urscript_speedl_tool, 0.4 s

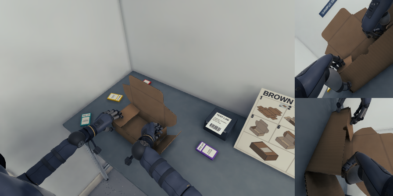R -16 752 516, 59 73 36, -42 -11 90, 0, tips 12 41 122, 18 52 125, 5 55 125, -11 41 117, -27 50 109. L -222 742 596, 36 76 54, -59 64 -50, 59, tips 15 -13 125, 21 -86 125, 4 -88 125, -12 -85 121, -27 -84 109. Base. Camera 1655, -6 69 72, 100 9 0

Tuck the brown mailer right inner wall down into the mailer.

speedl(in_tool([0.000, 0.000, 0.000, 0.00, 0.00, 0.00]), a=5) # right
rq_move(255) # right
set_thumb([0.000, 0.000, 0.000]) # right
set_index([0.000, 0.000, 0.000]) # right
set_middle([0.000, 0.000, 0.000]) # right
set_ring([0.000, 0.000, 0.000]) # right
set_little([0.000, 0.000, 0.000]) # right
speedl(in_tool([0.001, 0.001, 0.003, 0.00, -0.01, 0.00]), a=5) # left
rq_move(98) # left
set_thumb([-0.001, 0.008, 0.000]) # left
set_index([0.000, -0.005, 0.000]) # left
set_middle([0.000, 0.000, 0.000]) # left
set_ring([0.000, -0.004, -0.001]) # left
set_little([0.000, 0.000, 0.000]) # left
set_base([0.000, 0.000, 0.000])
